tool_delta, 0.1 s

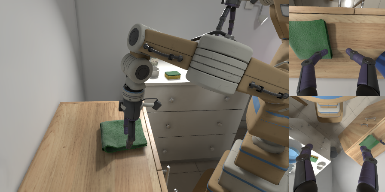R 332 128 802, -6 99 -8, -65 -10 -76, 126, tips 0 -74 146, 0 74 147. L -32 409 468, -9 100 -1, 20 0 -98, 48, tips 0 33 146, 0 -32 147. Camera 1304, 3 48 88, 100 -5 0

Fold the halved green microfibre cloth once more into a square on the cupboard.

R500500500 L498492475499500500499t500501500i500500500
